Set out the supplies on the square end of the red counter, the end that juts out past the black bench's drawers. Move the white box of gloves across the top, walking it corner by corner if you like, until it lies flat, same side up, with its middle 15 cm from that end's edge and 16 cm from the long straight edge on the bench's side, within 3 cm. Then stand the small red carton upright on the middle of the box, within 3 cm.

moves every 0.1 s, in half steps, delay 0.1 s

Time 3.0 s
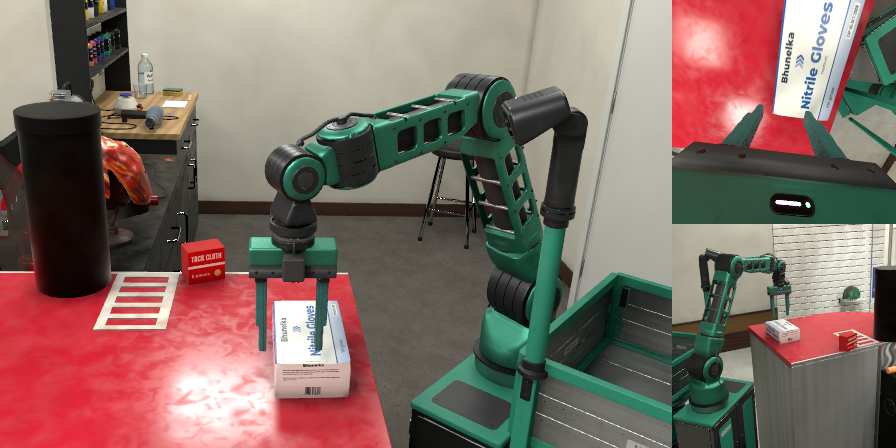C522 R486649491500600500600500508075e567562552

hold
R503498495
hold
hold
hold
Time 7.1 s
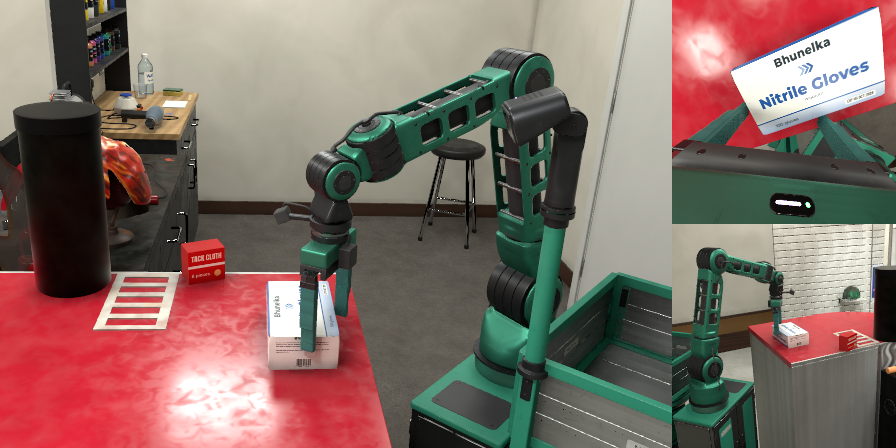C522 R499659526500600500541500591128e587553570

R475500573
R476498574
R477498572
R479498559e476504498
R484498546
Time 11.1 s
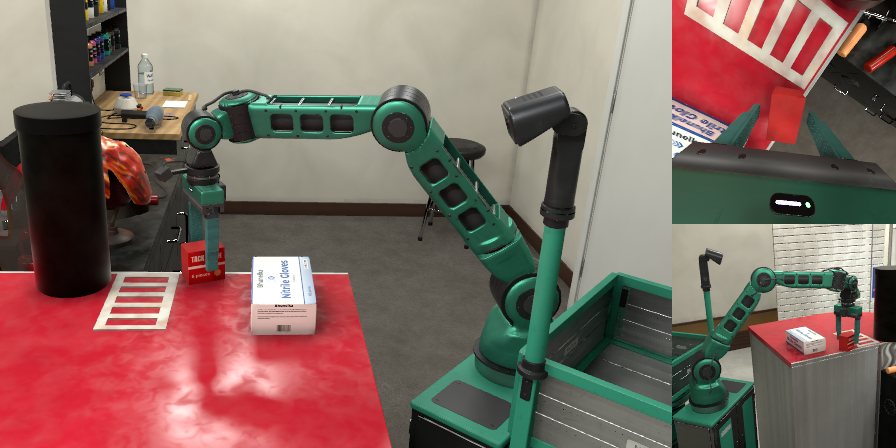C522 R436661595500600500454500589073e537575583

R503498499500500500478
hold
hold
hold
R502496496
R502482496
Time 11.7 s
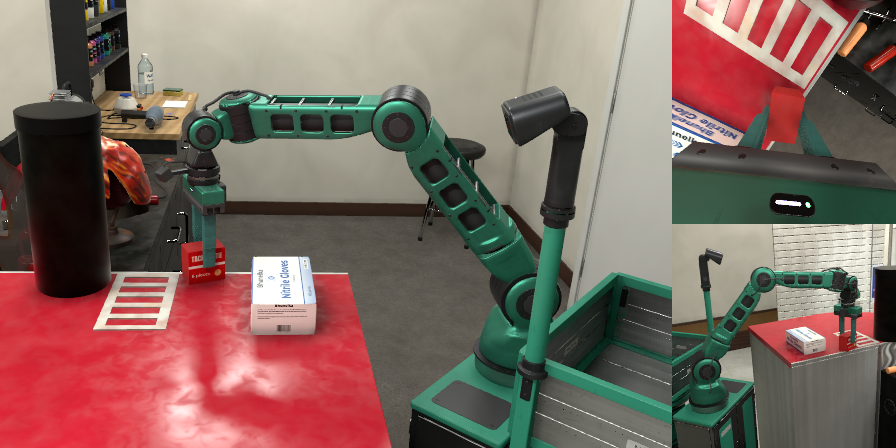C522 R436661595500600500454500589048e537575583

R504464497
R510446494
R517434486
R527426480
R534432475
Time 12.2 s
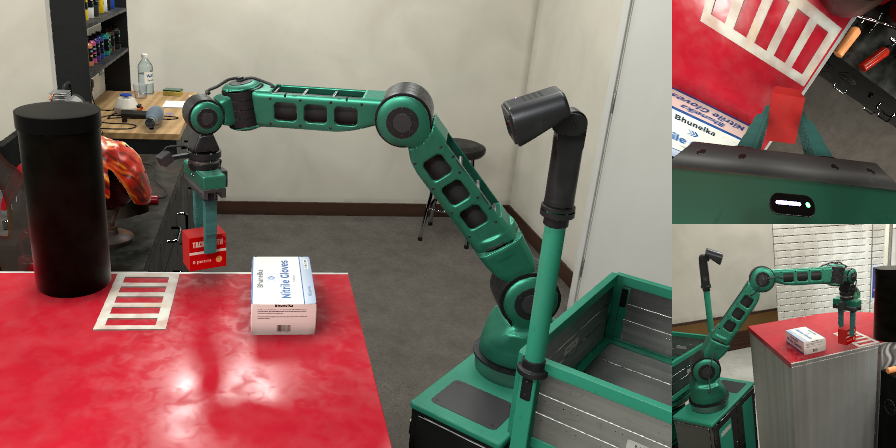C522 R437650594500600500454500589048e540573585

R534444475
R527458478
R516476488
hold
hold
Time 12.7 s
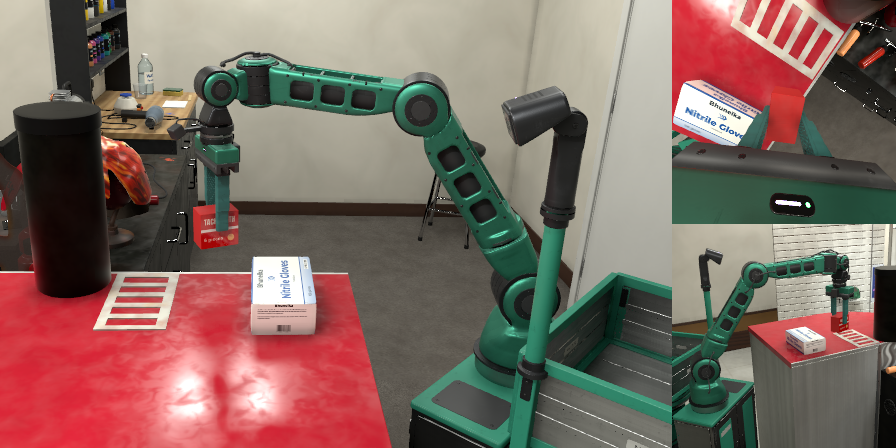C522 R444637589500600500454500589048e546568585

hold
R522498485
R543498471
R566494454
R582498444
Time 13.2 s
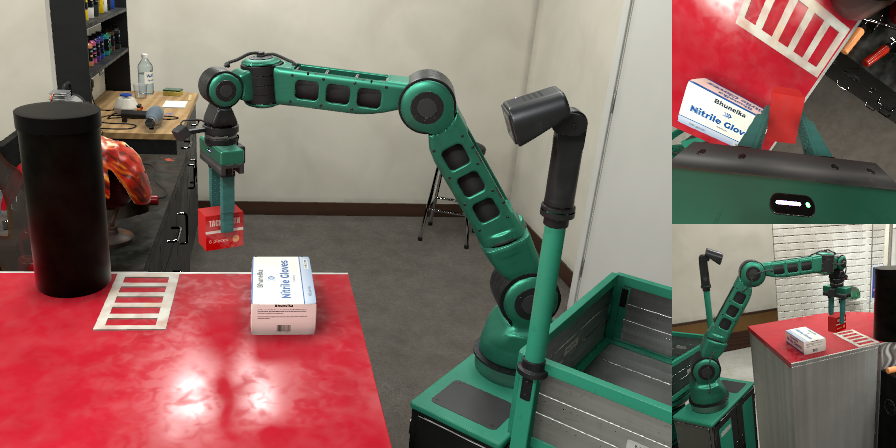C522 R448637586500600500454500589048e550566583

R592496434
R594498430e559476461
R590500435
R582504440
R563516454
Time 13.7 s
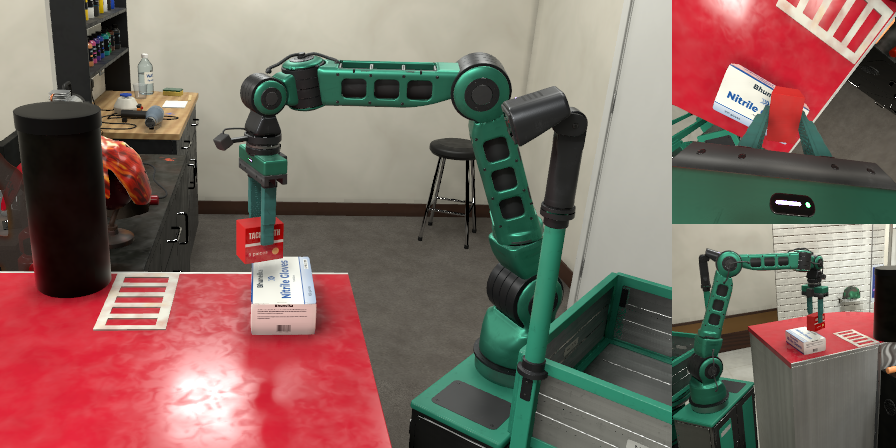C522 R470637571499600500454500589048e573556571

R541528470
R522532485
R509526496
R504514500
R505504498
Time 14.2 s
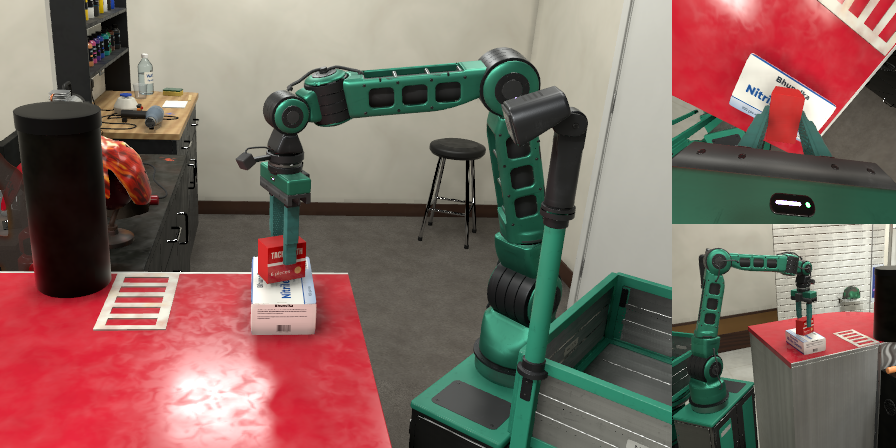C522 R479644564500600500454500589048e581554569

R504500497
hold
R504500497500500500540
R504500497502500501540
R504500497502500501540
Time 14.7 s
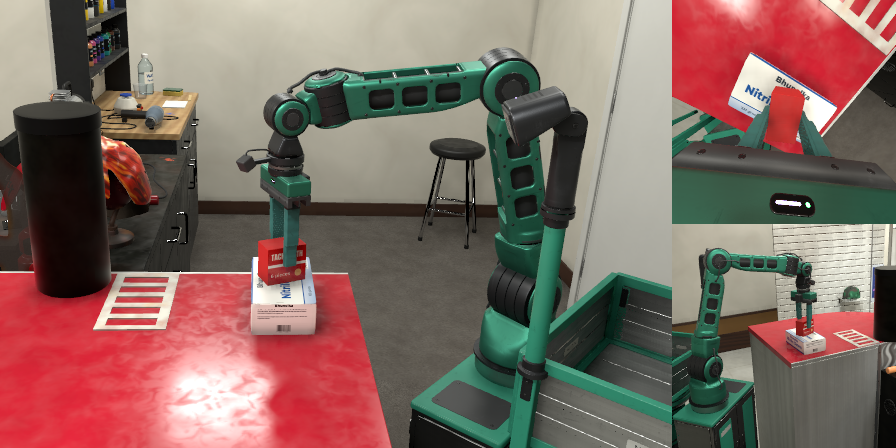C522 R479644564500600500454500589048e582554569

R504500497500500500540
R503500499500500500540
hold
R504496497
R505476498
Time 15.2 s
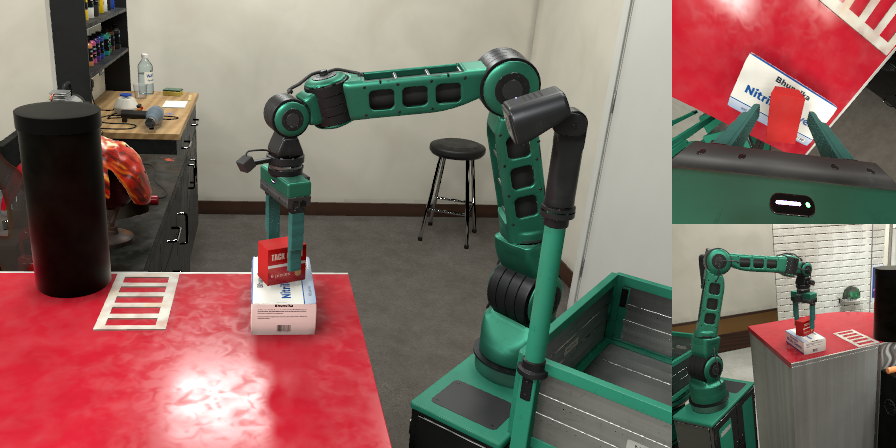C522 R479644564500600500454500589090e582554569

R505450498
R504430497
R505420496
R506424497
R504436497
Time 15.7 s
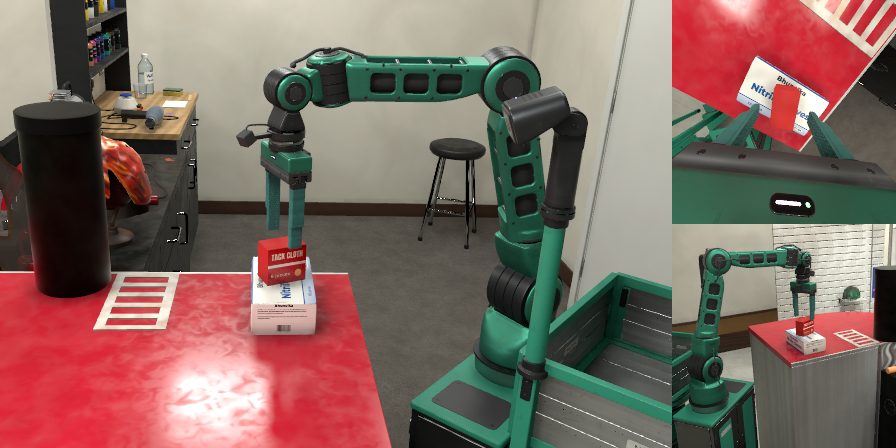C522 R479630564500600500454500589090e582553572

R503442499
R504446500
R505456498
R504480497
R502496496
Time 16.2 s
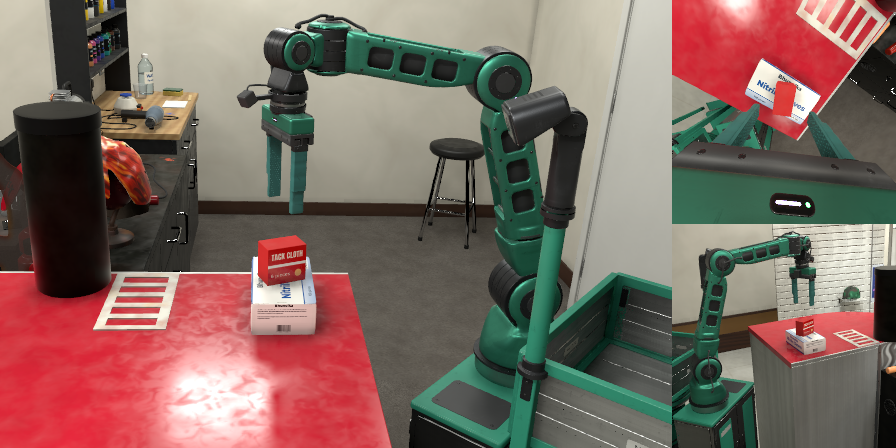C522 R479615565499600500454500589090e580554579

hold
hold
hold
hold
R504504497
hold
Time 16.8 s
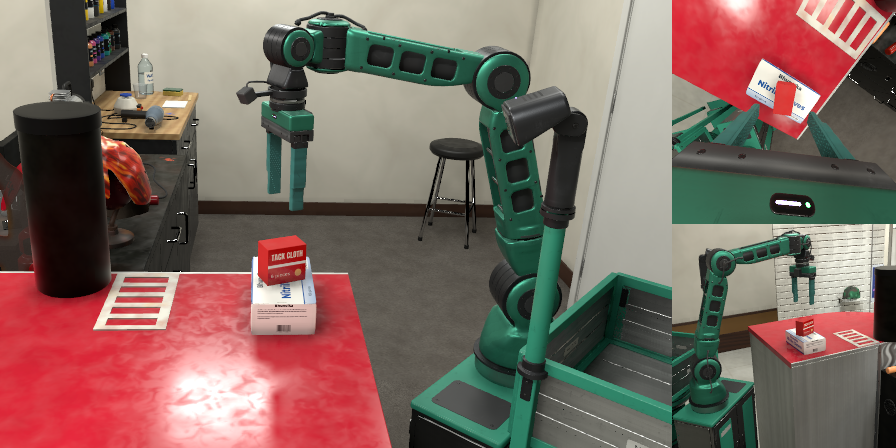C522 R479614564500600500454500589090e580554580

R502502496
hold
hold
hold
hold
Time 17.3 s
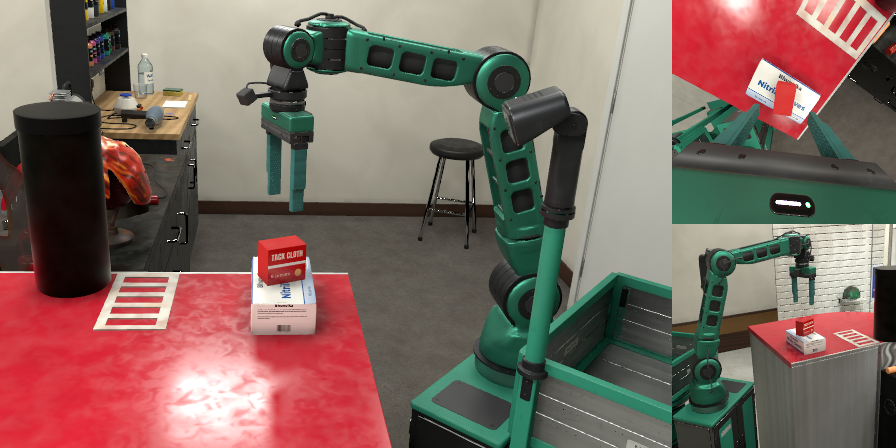C522 R479614564500600500454500589090e580554580

hold
hold
hold
hold
hold
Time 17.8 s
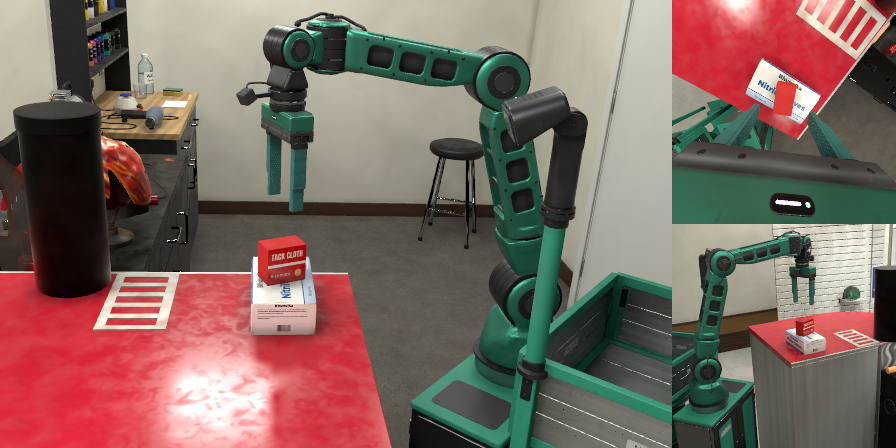C522 R479614564500600500454500589090e580554580

done
